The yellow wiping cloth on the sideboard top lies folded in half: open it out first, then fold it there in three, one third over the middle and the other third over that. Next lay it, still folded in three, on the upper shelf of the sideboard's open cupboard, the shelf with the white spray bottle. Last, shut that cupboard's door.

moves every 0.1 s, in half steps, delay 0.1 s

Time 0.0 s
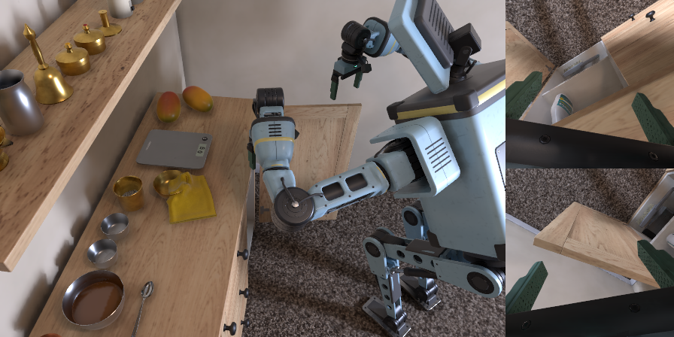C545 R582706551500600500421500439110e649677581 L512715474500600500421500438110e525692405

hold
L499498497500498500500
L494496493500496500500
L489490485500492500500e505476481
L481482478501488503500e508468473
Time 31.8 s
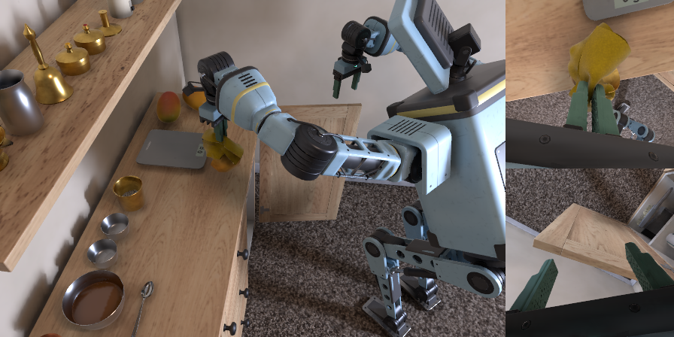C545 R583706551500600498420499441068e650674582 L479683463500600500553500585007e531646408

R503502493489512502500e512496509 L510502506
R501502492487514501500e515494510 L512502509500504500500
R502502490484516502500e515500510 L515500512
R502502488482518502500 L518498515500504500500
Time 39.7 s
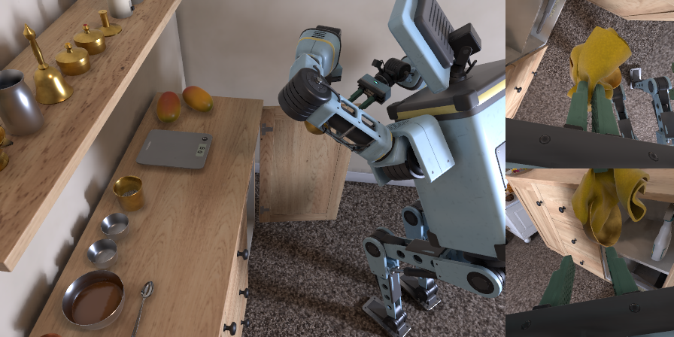C545 R585707530424534444440496580038e692718590 L554693520500600500598500521007e531636446

R495500496513492511500 L501492496500508500500
R493502495513490511500 L502492494500508500500
R491502495513490511500 L502490494500506500500
R492502493513492511500e491494501 L502490494500506500500
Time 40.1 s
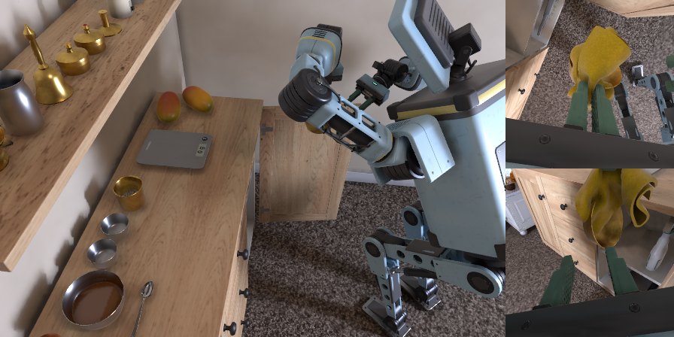C545 R583707529425533442435482574038e690718589 L554691518500600500599500516007e531636445

R494502493513492511500 L504492495500508500500
R493502495513490511500 L503492497500508500500
R494502493513490509500 L501492496500508500500
R492502493513490509500 L501492496500508500500
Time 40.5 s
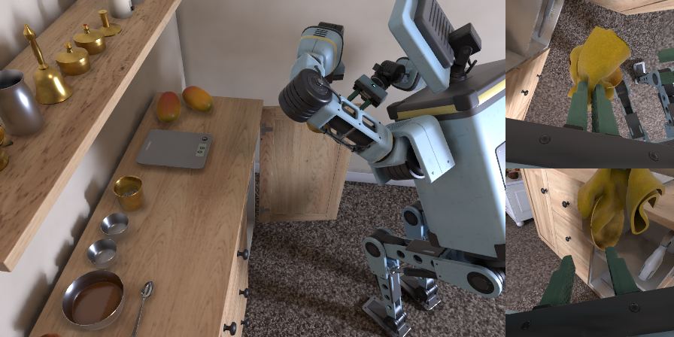C545 R582708527427532440432470567038e688717589 L555690517500600500599500510007e531635444

R492502493513490511500 L502492494500506500500
R493502495513492511500 L502492494498506499500
R493502495513492511500 L502490494498508499500
R493502495513490511500 L503490497500508500500
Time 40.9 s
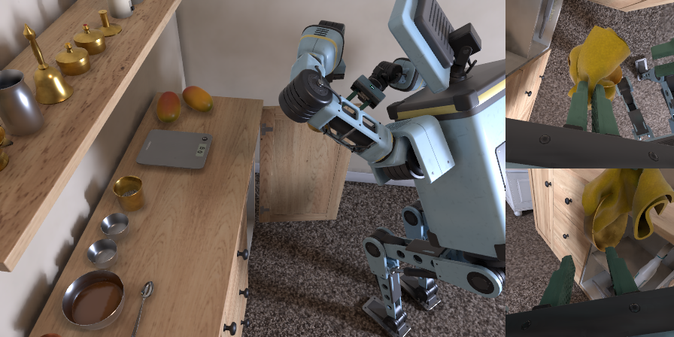C545 R580708526428532438431457558038e686718589 L555688516500600500600500506007e531635443

R494502493513490511500 L503492497500508500500
R494502493513492511500 L501494496500508500500
R494502493511492511500 L502494494500506500500
R493502495513490511500 L502492494500506500500
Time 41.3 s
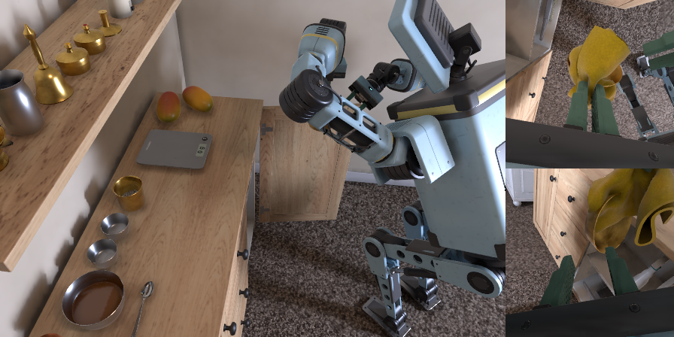C545 R579709525429532437431448550038e684718588 L556687516500600500600500501007e531635443

R494502493513490511500 L501492496500506500500
R494502493513490511500
R494504493513492511500 L501498498500504500500
R493502495512492509500
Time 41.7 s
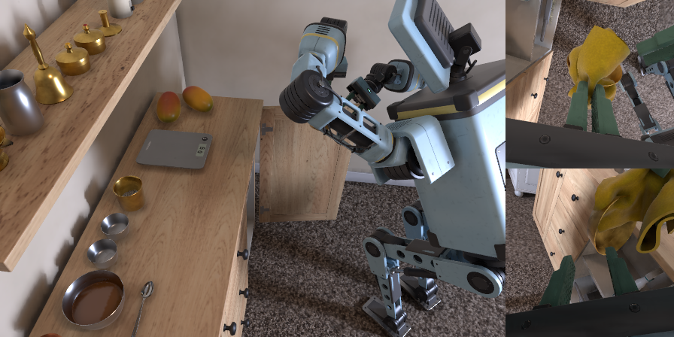C545 R577709523432533435433436538038e681718588 L556685515500600500600500498007e531635442

R495500496510494508500 L500498500
R497500497506496507500
R499502497503496503500
hold
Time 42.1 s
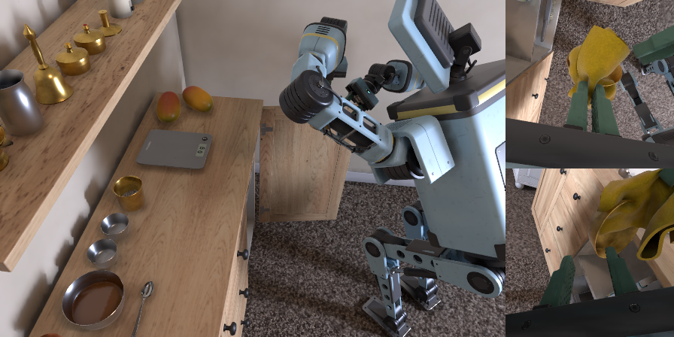C545 R577710523433533434435431532038e680718587 L556685515500600500600500498007e531635442

R498500499
hold
hold
R493504502501494498500
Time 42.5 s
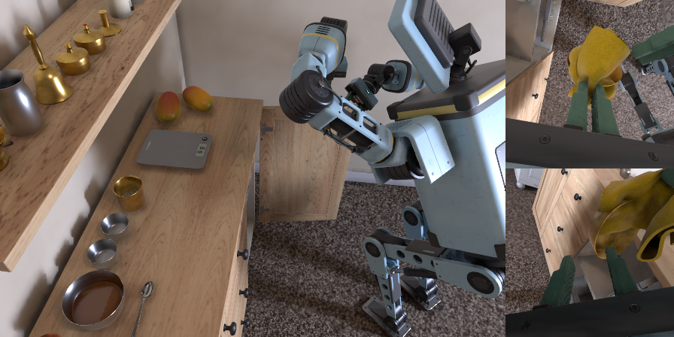C545 R576710522433533433435431532038e680718587 L556685515500600500600500498007e531635442

R487506501501488498500
R482506502499484497500
R485504501499484497500
R485502501499486497500
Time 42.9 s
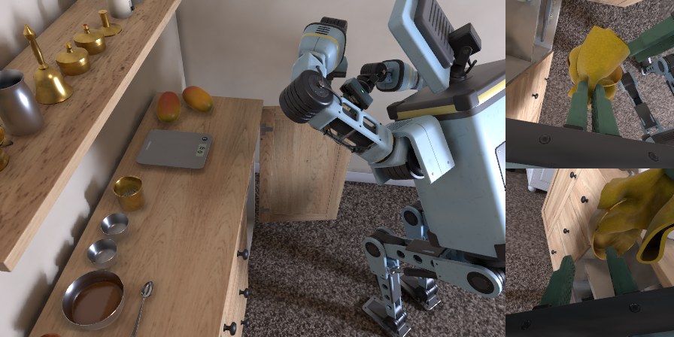C545 R573711523440534428431433526038e676719586 L556685515500600500600500498007e531635442

R485504501501486498500
R485506494501490498500
R490506488
R491506484
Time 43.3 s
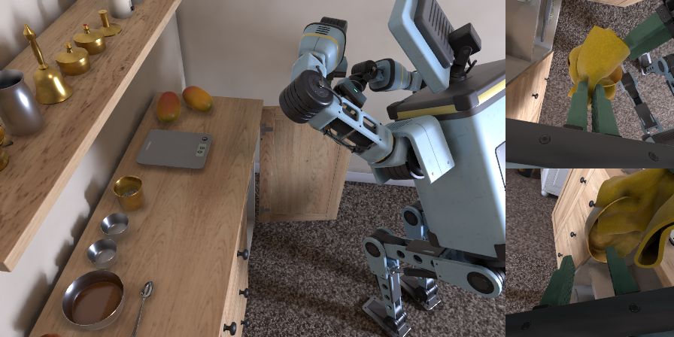C545 R570712522447535423428434520038e670718584 L556685515500600500600500498007e531635442

R492506486
R492506486
R491506486
R491506486e490496498
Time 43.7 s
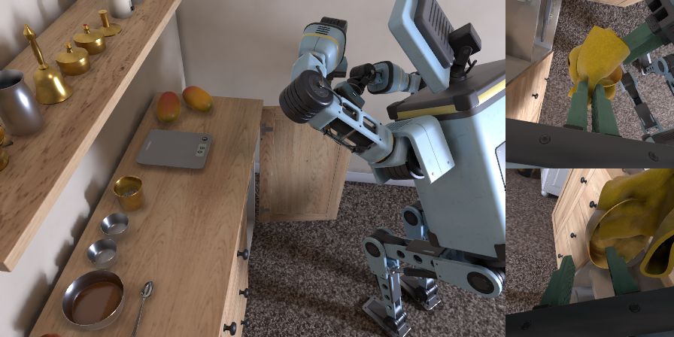C545 R568713518447535423428434520038e667719582 L556685515500600500600500498007e531635442

R492506488
R492506488
R492506486
R495504492
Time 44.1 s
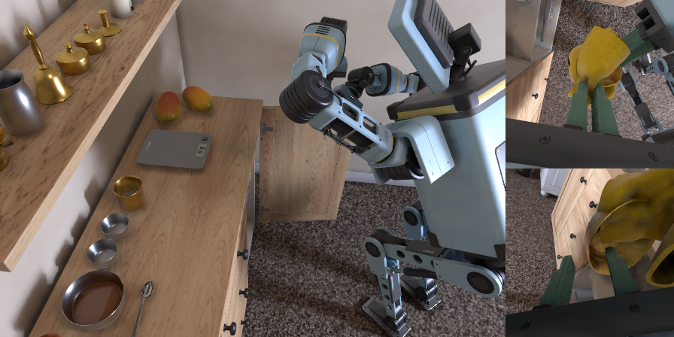C545 R566715516447535423428434520038e665719581 L556685515500600500600500498007e531635442

hold
R500500500
hold
R498500499500500500480
R497500497
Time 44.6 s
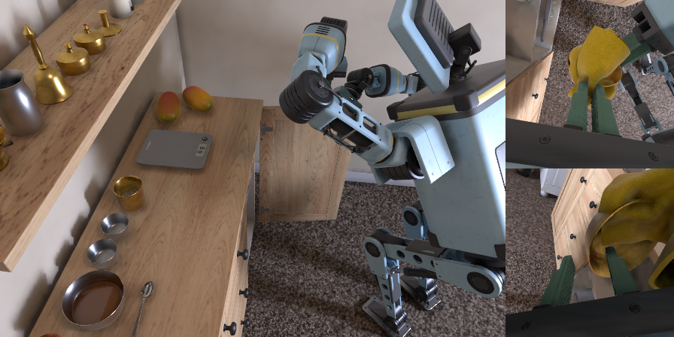C545 R566715515447535423428434520031e665719581 L556685515500600500600500498007e531635442

R495500496
R497500497
hold
hold
hold
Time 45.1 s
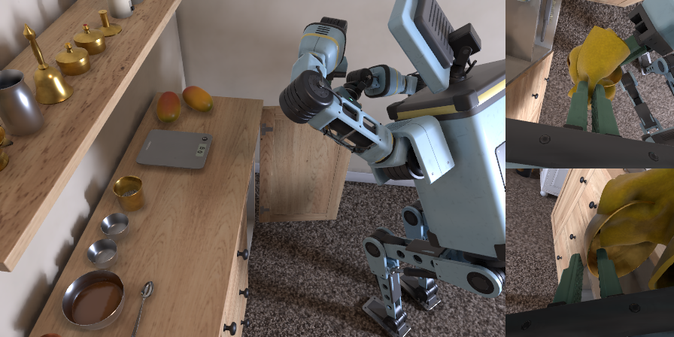C545 R565715515447535423428434520018e664719581 L556685515500600500600500498007e531635442

R500500500500500500482
hold
hold
hold
hold
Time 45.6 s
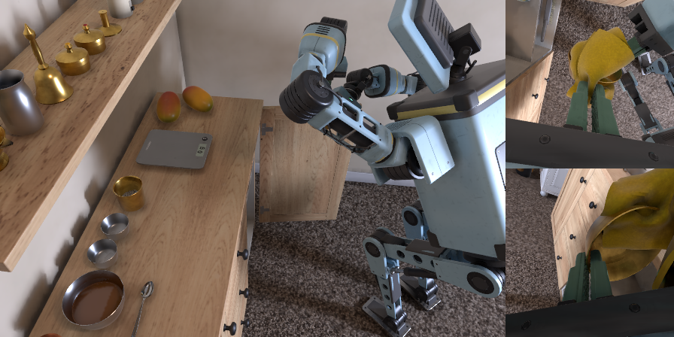C545 R565715514447535423428434520004e664719581 L556685515500600500600500498007e531635442

hold
hold
hold
hold
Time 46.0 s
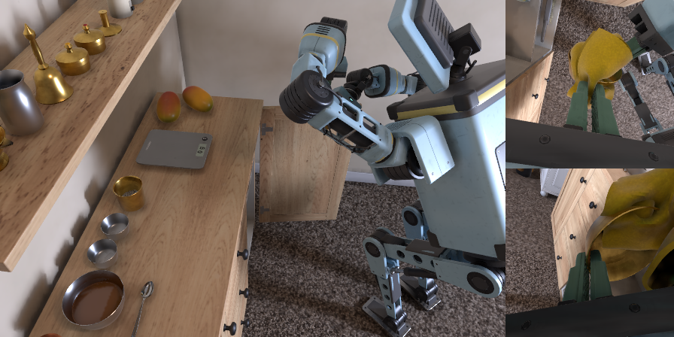C545 R565715514447535423428433520004e664719581 L556685515500600500600500498007e531635442

hold
hold
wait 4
L504502506
L506506511
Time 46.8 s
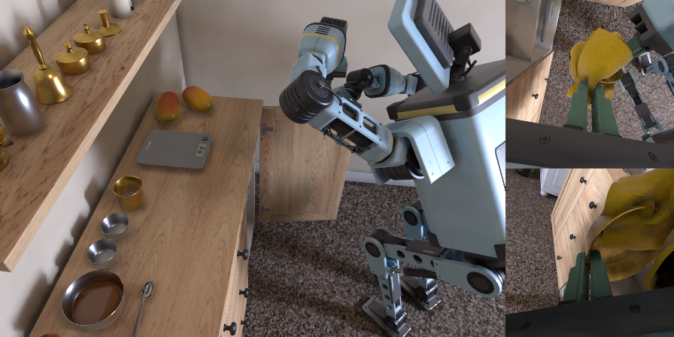C545 R565715514447535423428433520004e664719581 L556685515500600500600500498007e531635442

L508508514
L508510514
L508510514
L507510516e495510519
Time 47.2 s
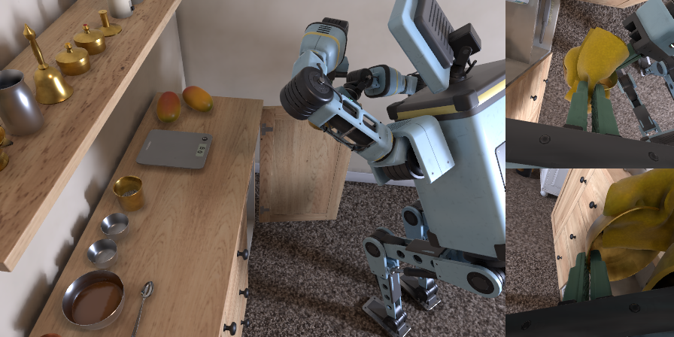C545 R565715515447535423428434520004e664719581 L558688518500600500600500498007e532634446

L507508516e492516521
L508508514e495514519
R499500497 L505504510
R500500496 L503498508
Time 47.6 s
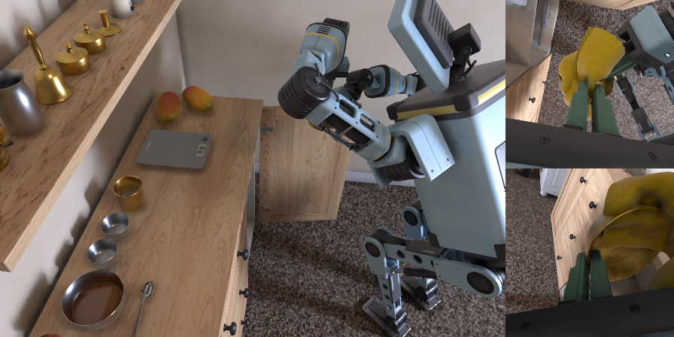C545 R565715515446534423428433520004e664719581 L559689521500600500600500498007e531637449

R498504493 L502496505
L502496505
R498506495 L502496505
R498506493 L502496505
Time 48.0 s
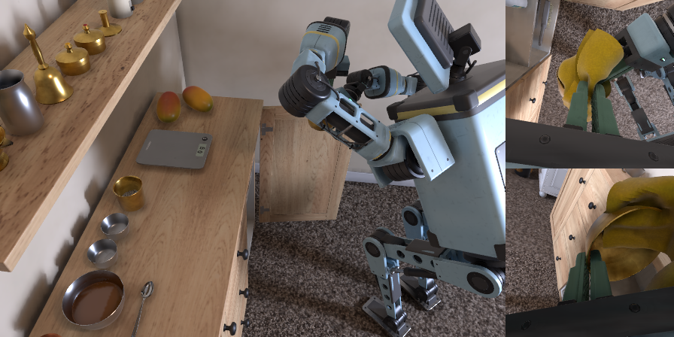C545 R565715514446534423429433521004e664720580 L559688522500600500600500498007e531637450

R500504494 L500496504
R500504494 L500496504
R498504493 L502494507
R499504491 L502494507
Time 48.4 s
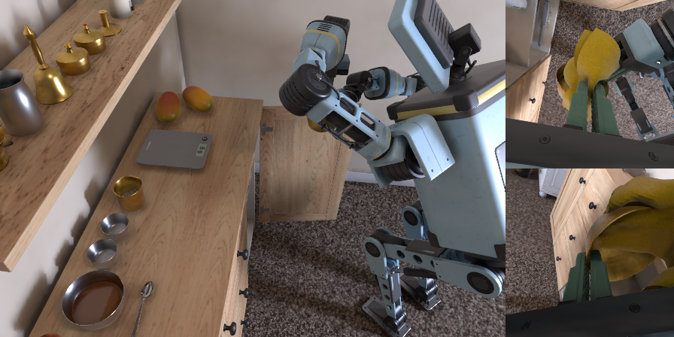C545 R565716513446534423428434520004e664720580 L559688523500600500600500498007e532636451

R498504495 L500496504
R500506494 L500496504
R500506494 L500494506
R500506494 L502494507
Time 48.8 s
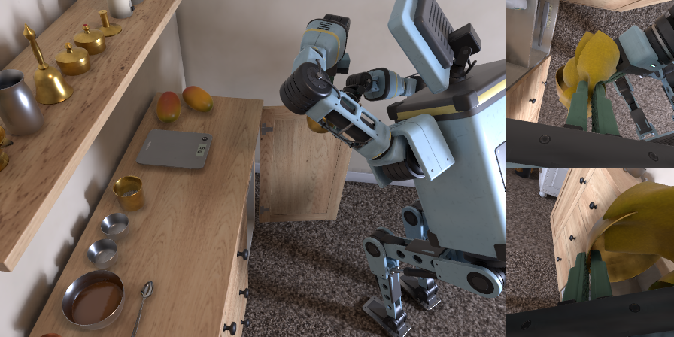C545 R565717512446534423428433521005e664720579 L559687524500600499600500498007e532636452

R501506492 L502496507
R501506492 L502496505
R500506494
R500506496
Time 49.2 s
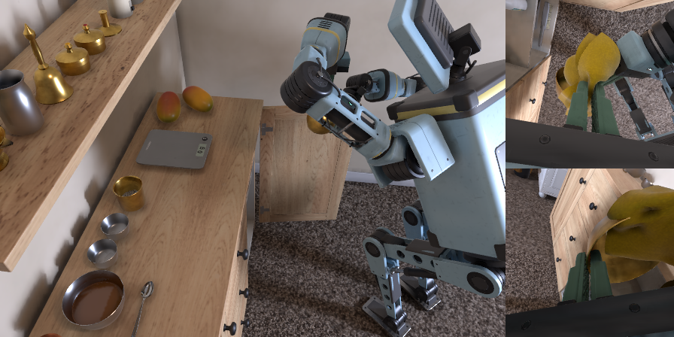C545 R565717511446533423429433521004e664721579 L560687525500600499600500498007e532636453

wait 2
R500506494 L500496504
R498508493 L500494504
R497512490
R497512490 L502494505
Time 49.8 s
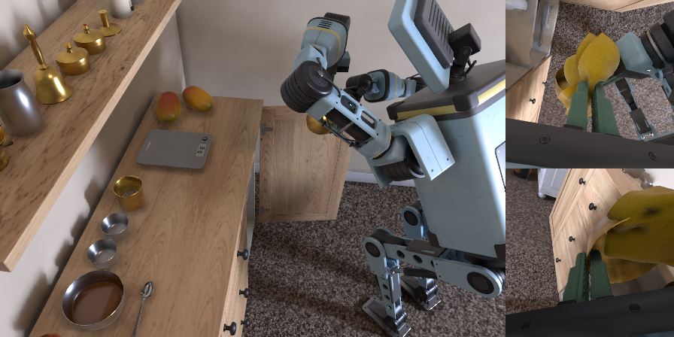C545 R564717511446533423429433521005e663721579 L560687525500600499600500498007e532636453

R497512490 L502492505
R498514489
R498516489 L502492505
R498514489 L502492505
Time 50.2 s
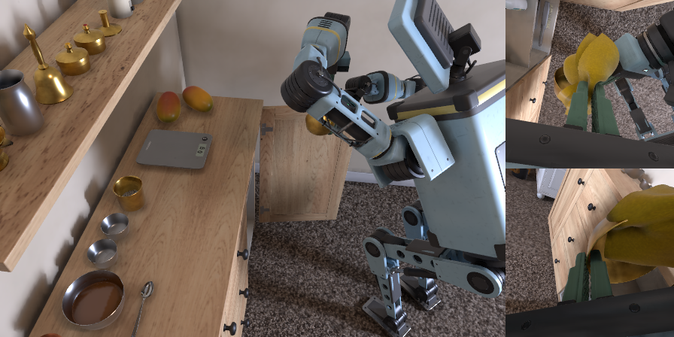C545 R563718510445533423429433522005e663722578 L560687525500600499600500498007e533635453

R498514489 L502492507
R499516487 L502490507
R498514489
R498516489 L502488507
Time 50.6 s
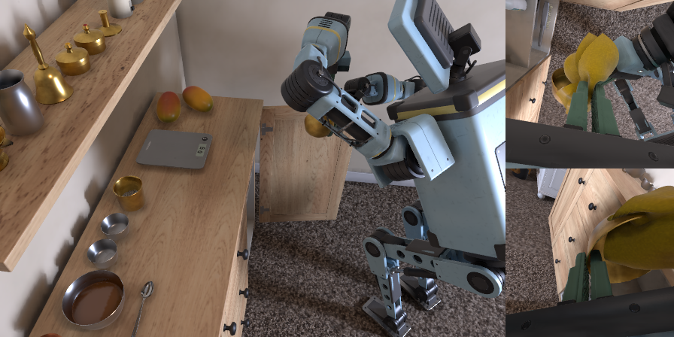C545 R563719509445532423429433522005e662722577 L560687525500600499600500498007e533635454

R501518487
R501518485 L502488507
R499520485 L502488507
R499520485
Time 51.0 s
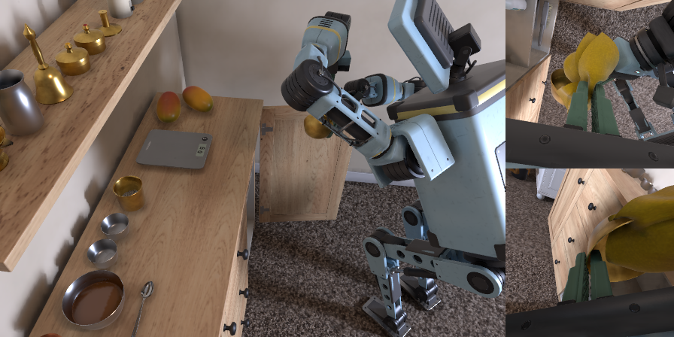C545 R562720508445532423429433523005e662723577 L560686525500600498600500497007e533635454

R501518487
R501514492
hold
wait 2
L500494500
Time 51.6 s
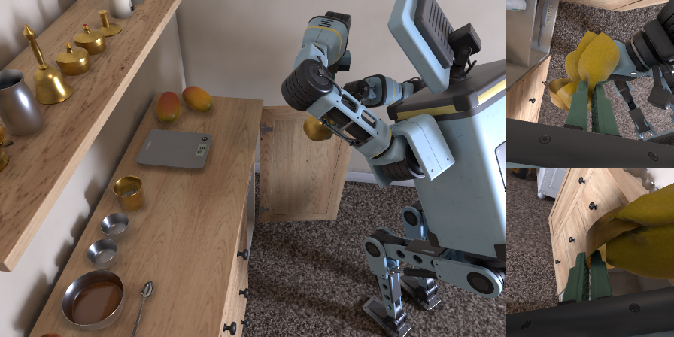C545 R562721507446533423429433522004e661723576 L561686526500600499600500497007e533635454

L502500494
L504504491
L504506491
L508500490
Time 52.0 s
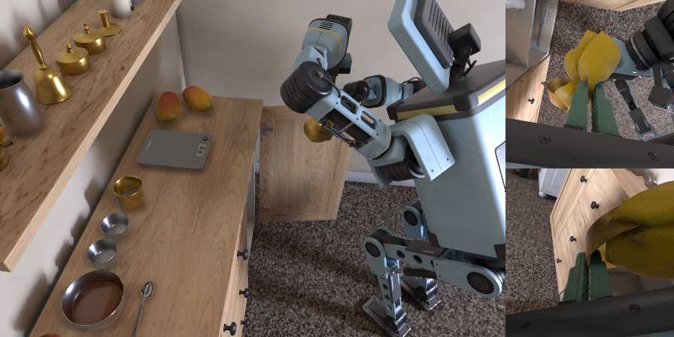C545 R562722507446534423428434521004e661723576 L561688524500600500600500497007e532636452

L512492490
L514490491
L514490491
L514490491
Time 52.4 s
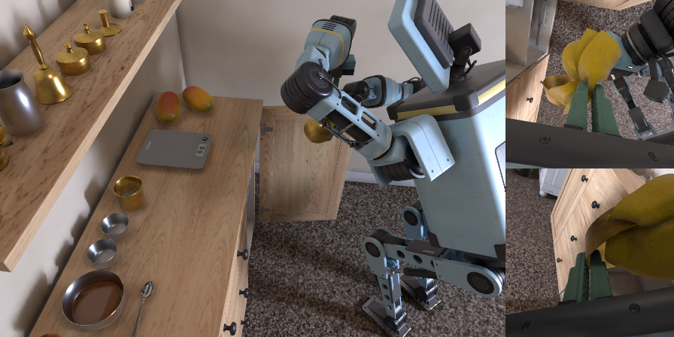C545 R562722506446534423428433520004e661723576 L564687521500600500600500497007e533635451

L515490489
L517490489
L517490489
L517490489
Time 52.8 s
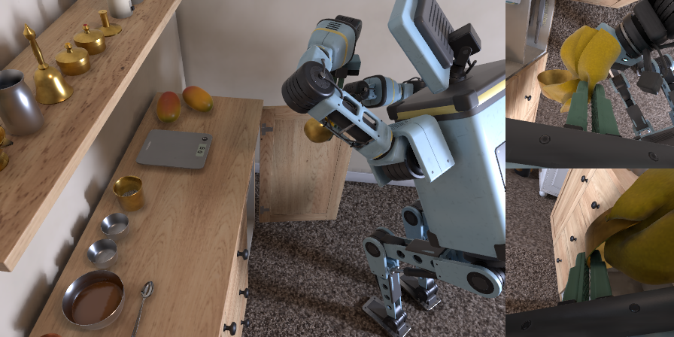C545 R562721506446534423429433520004e661723576 L567686519500600500600500497007e533634450

L516490487
L516490487
L516490487
L516490487
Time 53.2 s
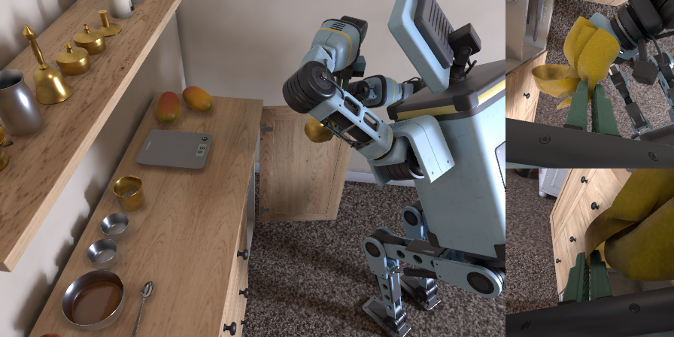C545 R562721506446533423429433520004e661723576 L570686516499600500600501497007e534633448

L518488486
L518488486
L517488485
L512486492
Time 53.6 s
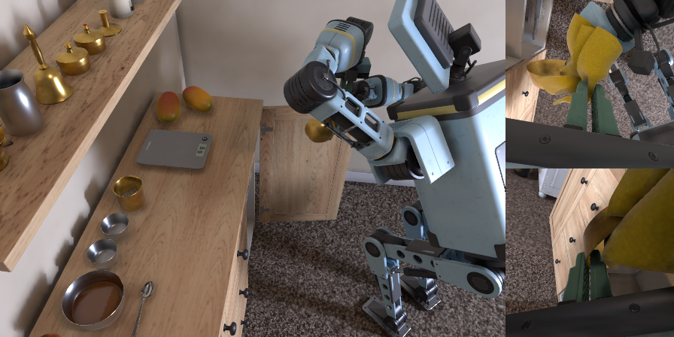C545 R562721506446533422430432520004e661723576 L573685513499600500600501497007e534632446

L509484499
L508484501
L508482501
L509480504
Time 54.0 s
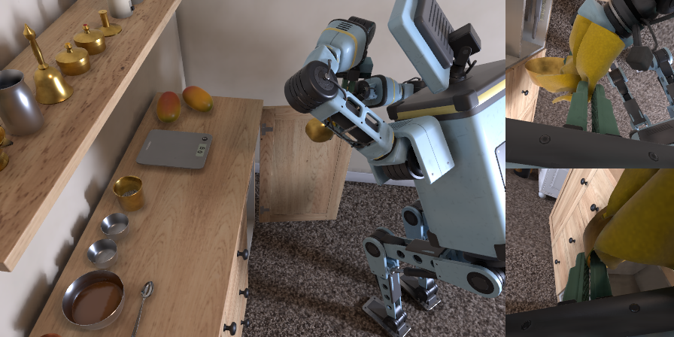C545 R562720506446532422430432520004e661723576 L574684512499600500600501497007e534631446

L509480504
L509480504
L509480504
hold
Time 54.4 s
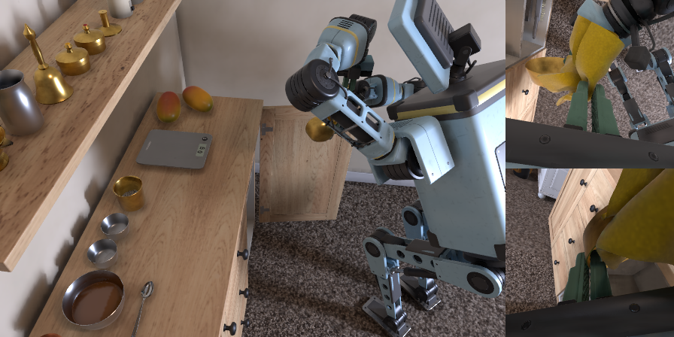C545 R562720506446532422430431520004e661723576 L574683513499600500600501497007e535631447

hold
hold
hold
hold
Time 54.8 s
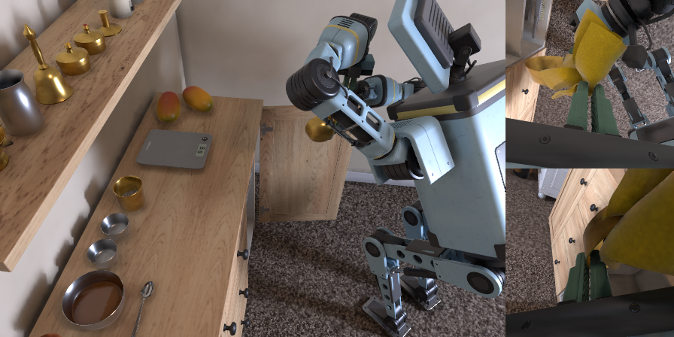C545 R562720506446532422430432520004e661723576 L574682513499600499600501497007e535630447

hold
hold
hold
hold
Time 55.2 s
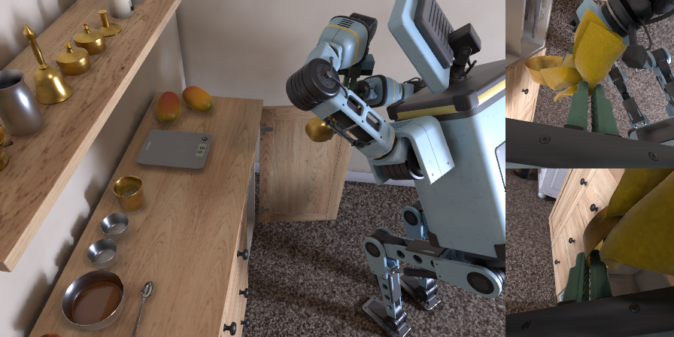C545 R562720506446532422430432520004e661723576 L574682513499600499600501497007e535630447

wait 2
L499494502
L492500503
L490504505
L488508504
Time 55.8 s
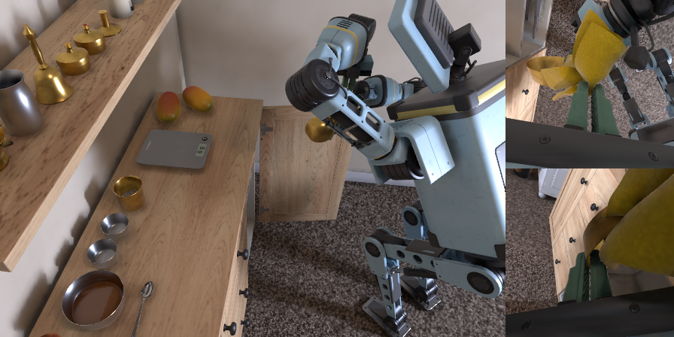C545 R562721506446533422429432520004e661723576 L573683513499600499600501497006e535631447

L488510504
L486510503
L483512504
L481514505
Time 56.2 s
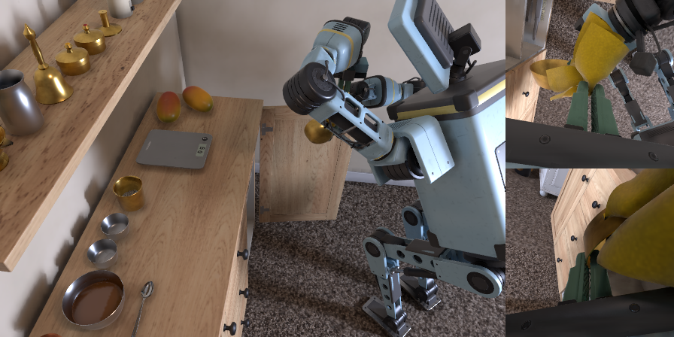C545 R562722506447535423428433520004e661723576 L570686514500600500600500497006e533633446

L481514505
L481516505
L481516504
L481516504
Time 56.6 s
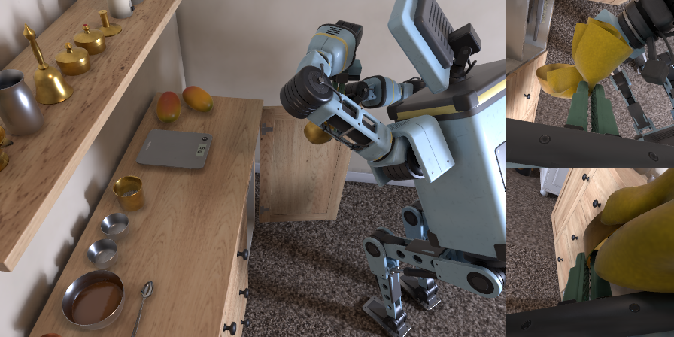C545 R562722506447535423428434520004e661723576 L566689515500600500600500497006e532635446

L483514506
L483514506
L481516504
L481516504
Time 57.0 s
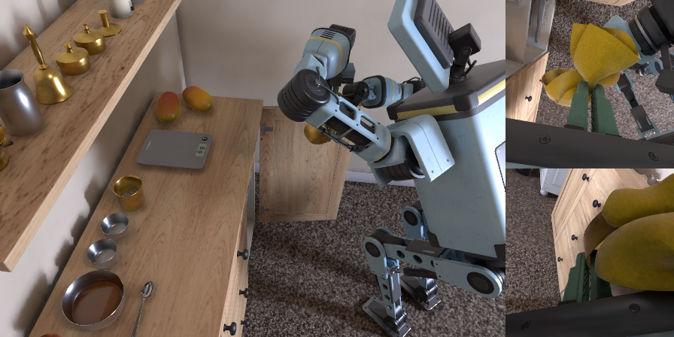C545 R562722506447535423428434520004e661723576 L562692516500600500600500497006e530637446

L481516504
L483514504
L490508505
L497504503500498500500
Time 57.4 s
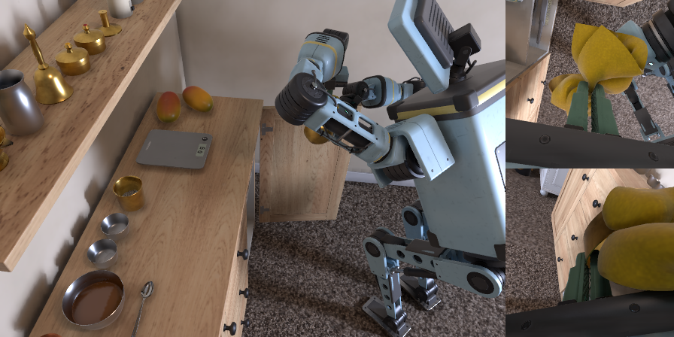C545 R562722506447535423428434520004e661723576 L558696517500600500600500497006e529639446

hold
L501500498
hold
hold
